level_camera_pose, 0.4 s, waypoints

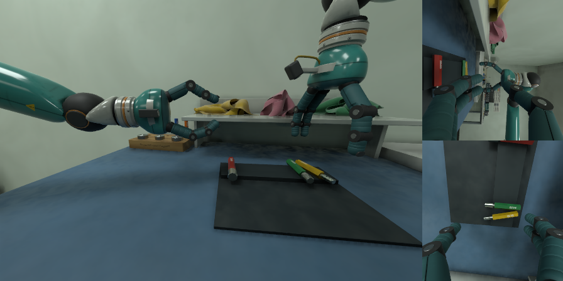R 213 58 265, 0 100 0, -4 0 100, 112, tips 0 -65 146, 12 64 147, -12 64 147. L 1 15 305, 99 0 14, 0 -100 0, 34, tips 0 26 146, 12 -25 147, -12 -25 147. Base. Head 24 14. Camera 1015, 0 25 97, 100 0 0
R553515316500600500496500600112t500500500i500500500m500500500 L500504326599500514500400500034t500500500i500500500m500500500 B500500500 E500500

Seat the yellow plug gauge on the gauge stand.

R557525319500600500497500600112 L496504326599500514500400500034
